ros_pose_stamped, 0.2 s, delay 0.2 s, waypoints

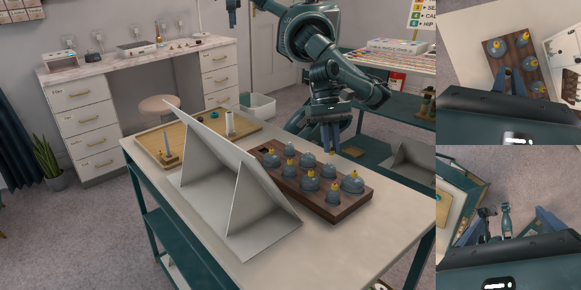R 389 -235 337, 0 0 -100, 0 -100 0, 110. L 25 681 128, -11 47 -88, 98 22 0, 14. Base. Camera 185 1397 558, 18 -85 -50, -98 -16 -9
right_pose: {position: {x: 0.3890, y: -0.2351, z: 0.3371}, orientation: {x: 1.000, y: 0.000, z: 0.000, w: 0.000}}
right_gripper: {position: 0.1100}
left_pose: {position: {x: 0.0247, y: 0.6811, z: 0.1283}, orientation: {x: -0.605, y: -0.757, z: -0.155, w: 0.194}}
left_gripper: {position: 0.0139}
base: {forward: 0.0000, left: 0.0000, turn_left: 0.000}

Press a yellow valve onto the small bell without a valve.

left_pose: {position: {x: 0.0252, y: 0.6788, z: 0.1164}, orientation: {x: -0.605, y: -0.757, z: -0.154, w: 0.193}}
left_gripper: {position: 0.0061}
base: {forward: -0.0001, left: -0.0001, turn_left: 0.000}
